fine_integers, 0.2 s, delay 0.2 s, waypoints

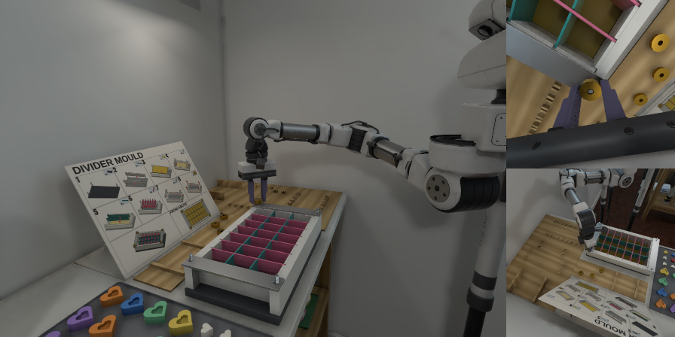R 747 -50 93, 0 0 -100, 71 71 0, 29. Base. Camera 401 711 397, 42 -88 -24, -91 -42 -3
74722,-4956,9257,-12018,-29011,-14,2896,0,0,0

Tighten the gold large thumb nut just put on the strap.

74733,-4915,9176,-22991,-21399,-19,2332,-34,-7,-1
